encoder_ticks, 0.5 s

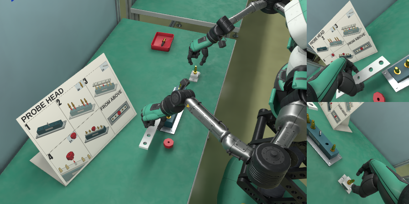R joints 97 54 -88 123 -121 68 -125, 488 -94 88, 0 0 -100, 94 34 0, 17, tips 15 24 125, 15 69 125, 7 43 74, -10 40 66, -21 40 59. L joints 125 83 -114 116 69 -61 42, 513 350 109, 0 0 -100, -100 -7 0, 17, tips 15 -24 124, 15 -67 125, 7 -45 63, -10 -43 56, -22 -42 51. Torso joints 219. Base. Camera 203 1074 1036, 28 -64 -71, -92 -40 0
3147,2660,1048,3449,675,2821,630,17,15,24,125,15,69,125,7,43,74,-10,40,66,-21,40,59,3472,2994,746,3370,2835,1353,2530,17,15,-24,124,15,-67,125,7,-45,63,-10,-43,56,-22,-42,51,219,0,0,2048

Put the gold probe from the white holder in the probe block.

3134,2662,1041,3450,659,2810,632,9,16,31,123,16,63,124,7,43,73,-10,41,65,-22,40,59,3472,2994,746,3370,2835,1352,2530,2,16,-45,118,18,-48,119,7,-45,63,-11,-43,55,-22,-42,51,219,0,0,2048
